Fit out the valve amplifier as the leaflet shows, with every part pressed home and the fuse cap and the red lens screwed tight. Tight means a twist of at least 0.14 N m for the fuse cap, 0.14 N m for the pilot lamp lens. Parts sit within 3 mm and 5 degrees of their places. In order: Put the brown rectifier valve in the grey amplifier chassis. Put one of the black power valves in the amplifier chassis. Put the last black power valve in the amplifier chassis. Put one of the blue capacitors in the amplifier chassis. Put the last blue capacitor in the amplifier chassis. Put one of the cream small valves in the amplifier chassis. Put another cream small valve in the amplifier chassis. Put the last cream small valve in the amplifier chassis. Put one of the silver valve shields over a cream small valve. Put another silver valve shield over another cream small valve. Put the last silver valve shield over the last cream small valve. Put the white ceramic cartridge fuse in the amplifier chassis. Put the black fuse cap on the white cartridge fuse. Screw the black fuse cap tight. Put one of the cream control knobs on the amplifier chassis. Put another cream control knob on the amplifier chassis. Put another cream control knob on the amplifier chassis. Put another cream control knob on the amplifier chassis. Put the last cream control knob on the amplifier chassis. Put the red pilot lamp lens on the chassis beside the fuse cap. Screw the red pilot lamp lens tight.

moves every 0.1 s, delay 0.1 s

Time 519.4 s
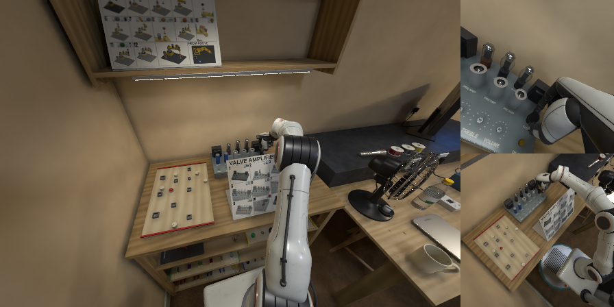C538 R552658458500600500485500599009t521544676i522587678m509562601r486557590l470556581e540564330

Rm500500496r500501496l500501497
Ri501489497m500500496r500501496l500501497
hold
Rm500500496r500501496l500501497
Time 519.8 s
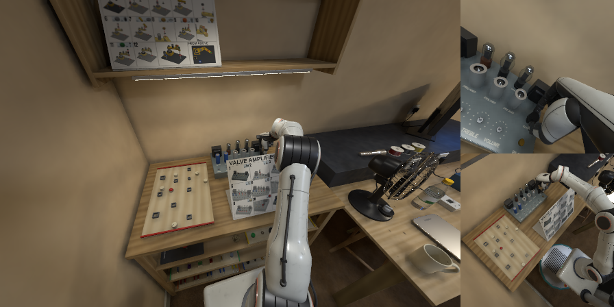C538 R552658458500600500485500599009t521545676i523588678m509562596r486558586l470557577e540564330

hold
Rm500501496r499501497l500501497
hold
Rm500502498r499502498
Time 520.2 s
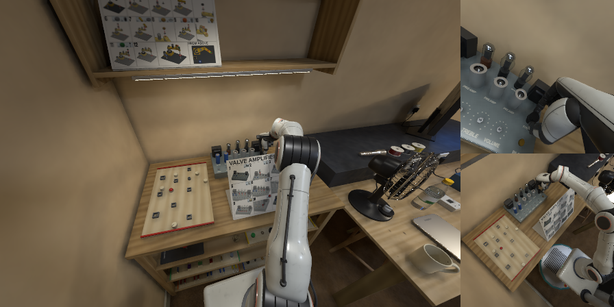C538 R552658458500600500485500599009t521545676i522588678m509563591r486559581l469559573e540564330

hold
hold
hold
R500499499500503500500
R500499499500509500500
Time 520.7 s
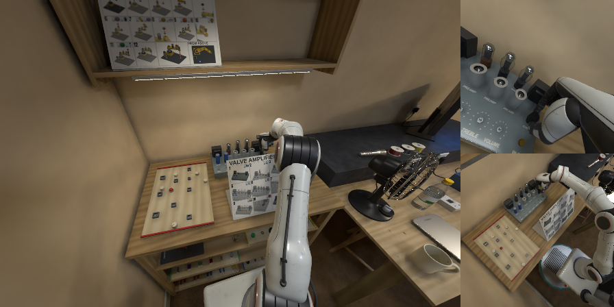C538 R552658458500600500485500599010t521545676i522588678m509564589r485560579l469559572e540564330

R500499498500513500500
R499499498500514500500t502510498i501491498r500501499
R499499499500513499500t503511497i501489497
R500499499500512499500t504507499i501493498
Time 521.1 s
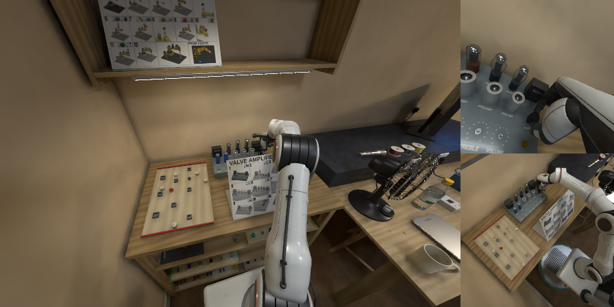C538 R552658458499600500504500600010t519545676i522588678m509564589r486561579l469559572e538562328

R500499499500512499500t505508498i501491497r500501500
R499499499500511499500t505510498
R499499499500511499500t505511497i501490497
R499499499500511499500
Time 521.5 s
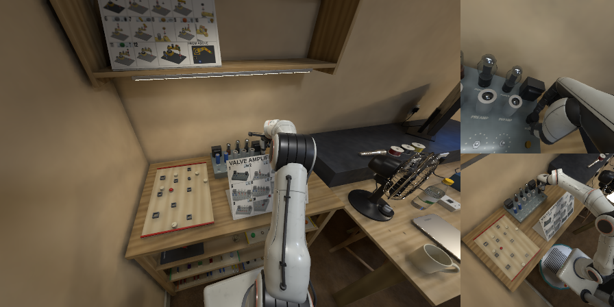C538 R552658458500600500521500598009t518545676i522587677m509564589r486561579l469559572e536561328

R499499499500511499500
R499499499500512499500t506511498
R498498499500513500500
R498498499500513500500
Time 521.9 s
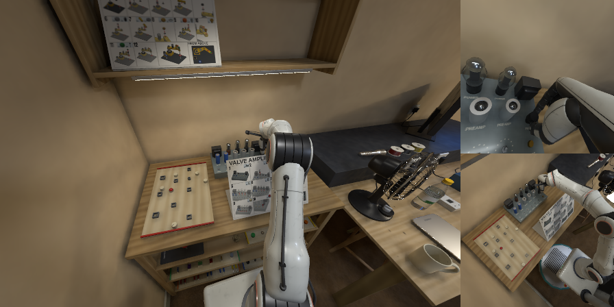C538 R552658458500600500538500593008t518546676i522586677m509564589r486561579l469559572e534560328

R499498499500513499500t508510498i501491498
R499498499500514499500
R498499499500515499500
R498499499500516499500
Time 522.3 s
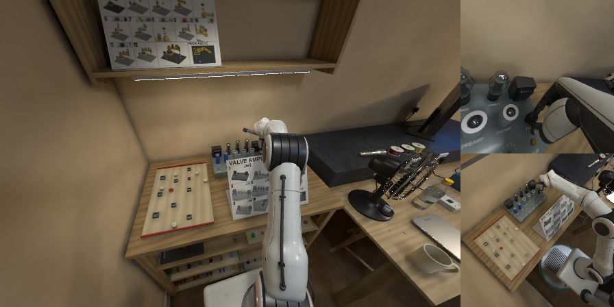C538 R553658458500600500554500584008t518546676i522585677m509564589r486561579l469559572e531561329

R499499500499516500500t509510497i501493498
R499499500499516500500
R498499500500515499500
R497498500500510499500i500495499
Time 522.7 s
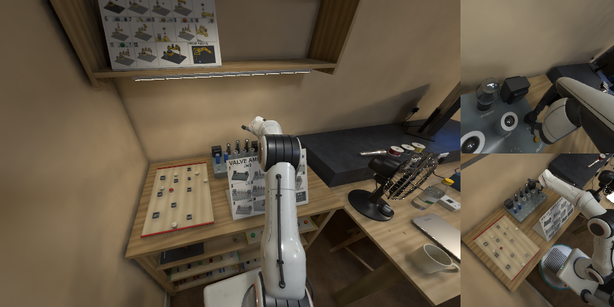C538 R553658457499600500572500569006t518546676i522583677m509564589r486561579l469559572e529564331

hold
Rt510509498
R498498502
R500499499t508508498i500496498
Rt503503499i500498499
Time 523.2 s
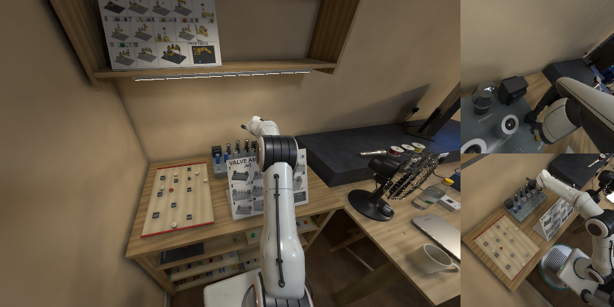C538 R553658457500600500578500563005t518547675i522583677m509564589r486561579l469559572e528565333

Rt499500500i500501500
Rt499498500i500502500
Rt500498500i500502500
Rt501497500i499503500
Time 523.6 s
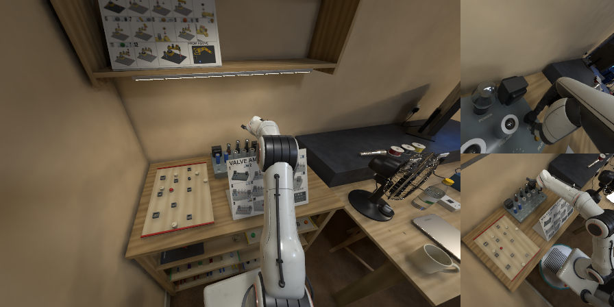C538 R553658457500600500578500563007t517546675i522584677m509564589r486561579l469559572e528565332

Rt501496500i499505500m500500501r500500501l500500501
Rt503494501i499506501m500501505r500500504l500499502
Rt503496501i500505501m500498509r500499506l501497508
Ri500503501m500495508r500498505l501498505
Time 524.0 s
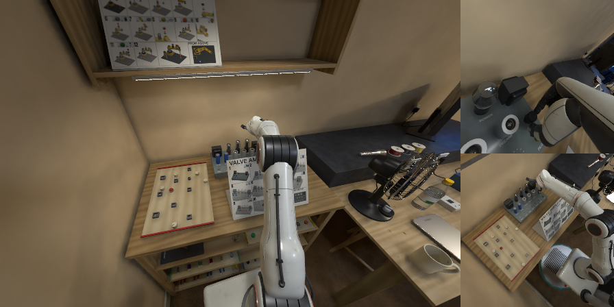C538 R553658457500600500578500563013t518543675i522588677m509564590r486561580l469559573e528565332

Rm499498508r500497509l501498507
Rt501500500m499500507l501499506
Rr500498505
Rr500500503
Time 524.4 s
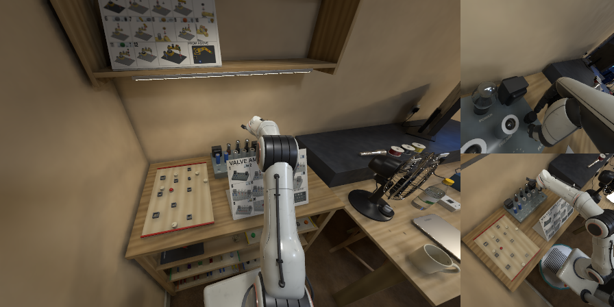C538 R553658457500600500578500563017t520539676i522593678m509561602r486558591l470556582e528565332

Ri499500500m500500502r500500502l500500501
Rr500500501
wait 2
R499499499500497500500
R499499499500489500500
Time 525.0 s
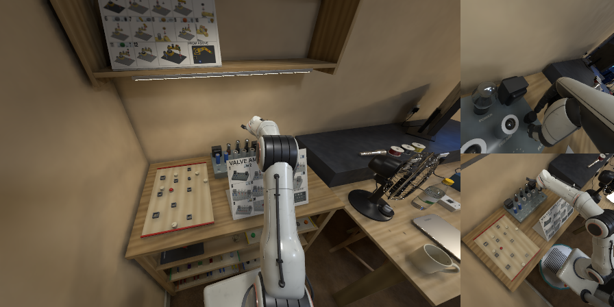C538 R553658457500600500578500563017t521539676i521593678m509561605r486557594l470555585e528565332

R498499498500483500500
R498498498501481500500
R497499498501480501500
R499498499500483501500
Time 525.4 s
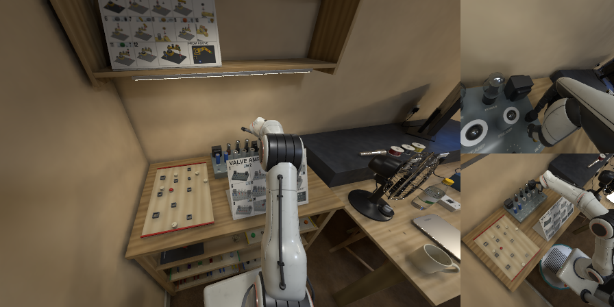C538 R552658456501600500562500578017t521539676i521593678m509561605r486557594l470555585e530562329

R500499499500486500500
R499498499501487500500
R499498498501488501500
R499499498501488501500
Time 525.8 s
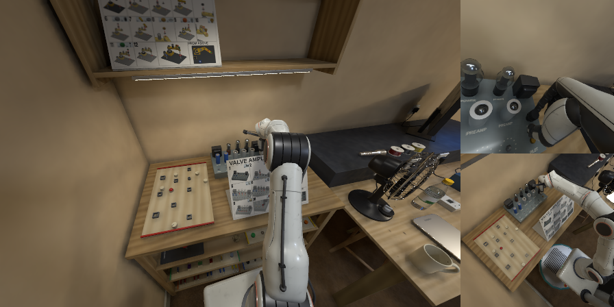C538 R552658456501600500543500590017t521539676i521594678m509561605r486557594l470555585e532560327

R499499498500488501500
R499499498500488501500i500498499
R499499499500489501500
R499499499500488501500
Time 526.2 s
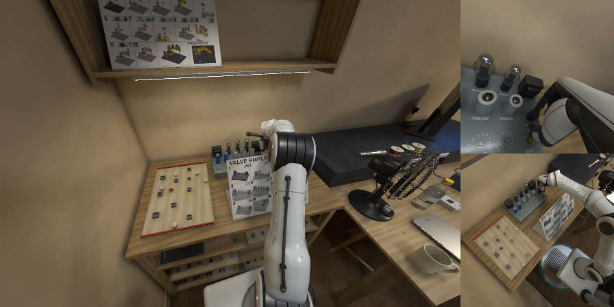C538 R552658456501600500525500597018t521539676i521595679m509561605r486557594l470555585e535559326

R499499499500487501500i500496499
R499499498501487501500i501496499
R499499498501487501500
R500499499500487501500i501495499
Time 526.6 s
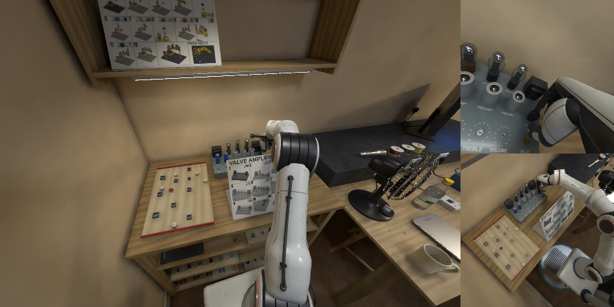C538 R551658456501600500506500600018t521539676i521595678m509562606r486557594l470555585e537560327

R500500499500487501500
R499499498500488501500
R498499497500492501500i500495499
hold
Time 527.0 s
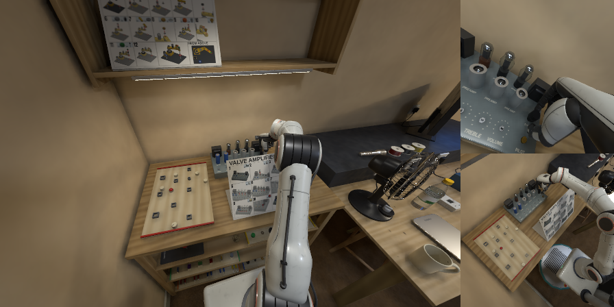C538 R551658456501600501487499599018t521539676i521595678m509562606r486557594l470555585e540562328

R499500497i500494499
Ri501494499
R498499496i501493499
hold
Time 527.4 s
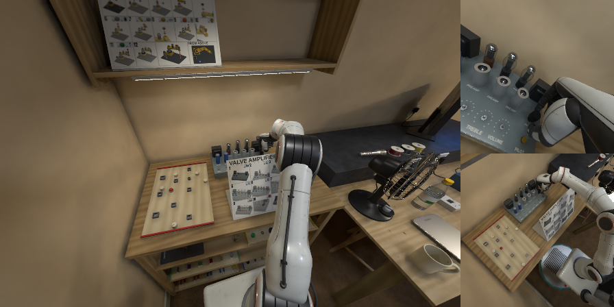C538 R551658456500600501484499599018t521539676i521595678m509562605r486557594l470555585e540562328

hold
Ri501491498
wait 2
R499500497t500504500i501496499
R499500498i500497499
Rt500504500i500498499
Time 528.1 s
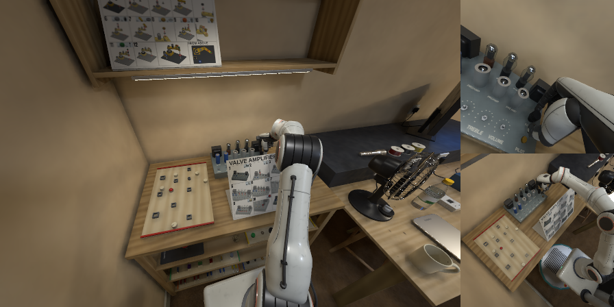C538 R551658456500600501485499599017t521540676i521596678m509562605r486557594l470555585e540562328

R500500498t500503500i500498500
Rt500503500i500499500
R500500499t500503500
Rt500503500
Rt500503500
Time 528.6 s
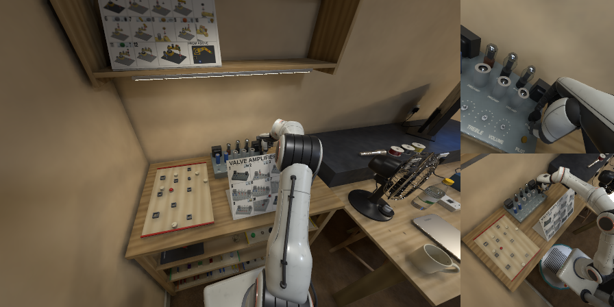C538 R551658456500600501485499599012t521546676i521596678m509562606r486557594l470555585e540562328

Rt500503500
Rt500503500
Rt500503500
Rt500503500
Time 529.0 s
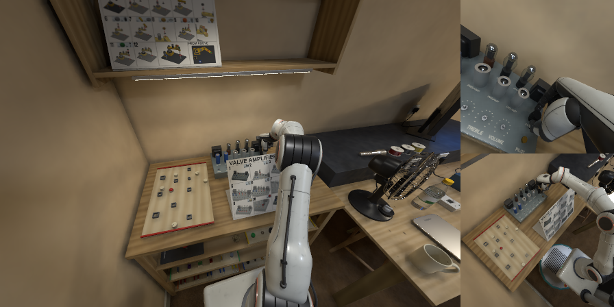C538 R551658456500600501485499599008t522549676i521596678m509562606r486557594l470555585e540562328

Rt500503500
Rt500501499i501494499m500500499
Rt500505498i501490498m500500496r500500497l500501497
Rt501509497i502487497m500499495r500500496l501501496
Rm500500495r500500496
Ri502488497m500500495r500500496l501501496
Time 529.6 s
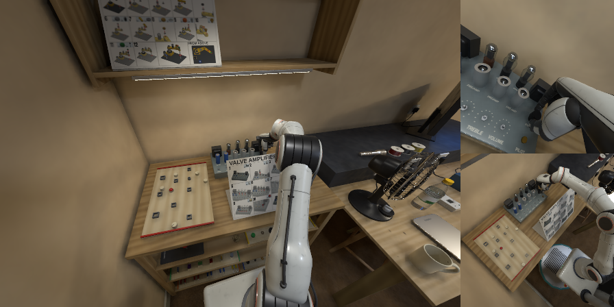C538 R551658456500600501485499599006t522551676i521595678m509562602r486557591l470556582e540562328

Rm500500495r500500496
Rm500500496r500501496l500501497
R500498499m500500496r500501496l500501497
Rm500500496r500501496l500501497
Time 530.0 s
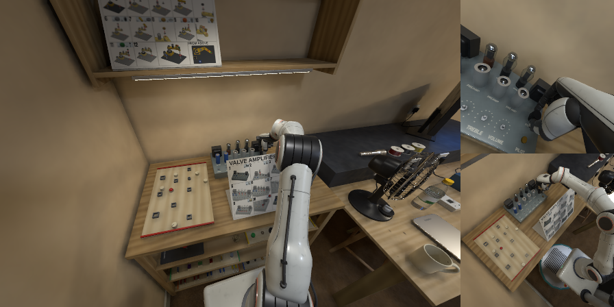C538 R551658456500600501485499599005t522551676i522595678m509562596r486558586l470557578e540562328

Rm500500496r499501496l500501497
Rm500501496r499501497l500501497
hold
Rm500502498r500502498
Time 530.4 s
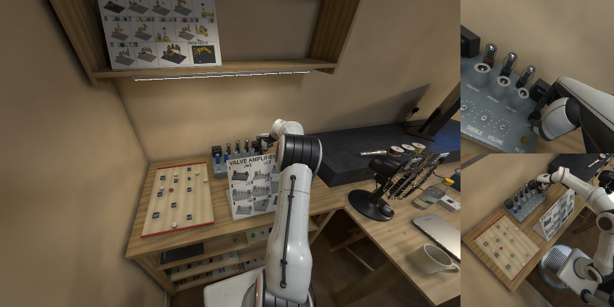C538 R551658456500600501485499599006t522551676i522594678m509562592r486559582l469559574e540562328

hold
hold
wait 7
R499498499500502500500
R499499499500508500500
